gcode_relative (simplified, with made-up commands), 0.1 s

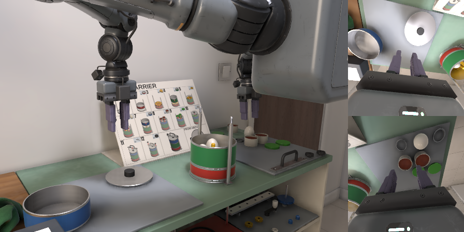R 430 -307 128, -11 1 -99, -4 -100 0, 54. L 368 324 195, 0 0 -100, -1 -100 0, 28. Base. Camera -370 693 414, 78 -59 -23, -60 -80 1

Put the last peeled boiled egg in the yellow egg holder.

T1 G91 G1 X12.1 Y-13.7 Z-8.7 A0.2 B0.6 C1.7 S54.8
